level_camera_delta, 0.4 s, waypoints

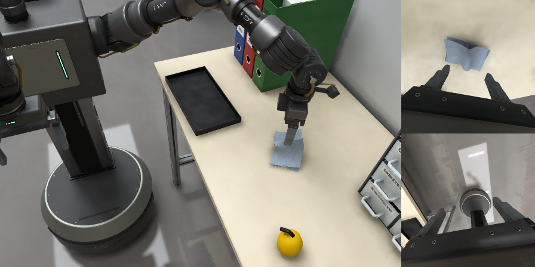R -342 519 414, 0 100 0, -94 0 -34, 110. L 244 663 606, 0 100 0, -19 0 -98, 82. Camera 769, 0 75 66, 100 0 0

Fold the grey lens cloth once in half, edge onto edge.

R500500500 L500500500500500500438
